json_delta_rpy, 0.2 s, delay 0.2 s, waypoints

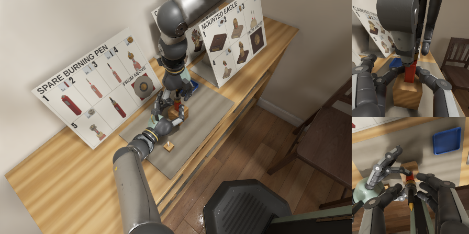R 562 -24 156, 0 -2 -100, -14 -99 2, 37, tips 0 -27 144, 23 21 146, 0 28 147, -23 21 146. L 561 -19 109, 11 -99 -9, -99 -11 1, 16, tips 0 17 144, 23 -78 145, 0 -16 145, -23 -84 143. Base. Camera 266 284 717, 37 -37 -85, -75 -66 -5

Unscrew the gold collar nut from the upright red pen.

{"right": {"position": {"x": -0.5, "y": 0.0, "z": -0.6}, "rotation": {"roll": 0.3, "pitch": -0.3, "yaw": -51.1}, "grip": 0.27, "thumb": {"thumb_x": 0.0, "thumb_y": 0.1, "thumb_z": 0.9}, "index": {"index_x": 0.0, "index_y": 3.5, "index_z": 0.8}, "middle": {"middle_x": 0.0, "middle_y": -1.4, "middle_z": 0.2}, "ring": {"ring_x": 0.0, "ring_y": 3.5, "ring_z": 0.8}}, "left": {"position": {"x": -0.1, "y": -0.2, "z": 0.1}, "rotation": {"roll": 0.4, "pitch": 0.1, "yaw": -0.1}, "grip": 0.01, "thumb": {"thumb_x": 0.0, "thumb_y": -19.3, "thumb_z": -8.7}, "index": {"index_x": 0.0, "index_y": -0.1, "index_z": -0.1}, "middle": {"middle_x": 0.0, "middle_y": 32.7, "middle_z": -17.8}, "ring": {"ring_x": 0.0, "ring_y": -5.5, "ring_z": -3.8}}, "base": {"forward": -0.5, "left": -0.2, "turn_left": 0.0}}
